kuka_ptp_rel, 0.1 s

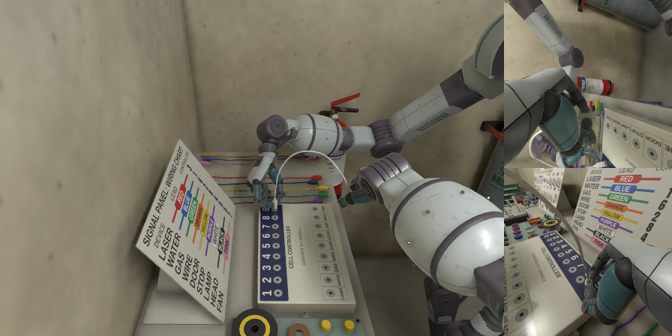R joints 44 24 -21 88 73 -80 -6, 686 -81 55, -37 45 -81, 76 65 2, 1, tips 21 43 133, 27 71 135, 9 56 78. L joints 88 58 -89 129 96 -36 -82, 498 19 168, 50 -41 -77, 63 78 0, 1, tips 24 -43 133, 28 -72 135, 8 -56 78. Torso joints 530. Base. Camera 703 747 761, 5 -83 -56, -100 -4 -3

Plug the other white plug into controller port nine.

R: PTP_REL {A1 -0.06, A2 -0.01, A3 -0.02, A4 -0.05, A5 -0.02, A6 0.08, A7 -0.10}
R: GRIP(0.0)
L: GRIP(0.6)
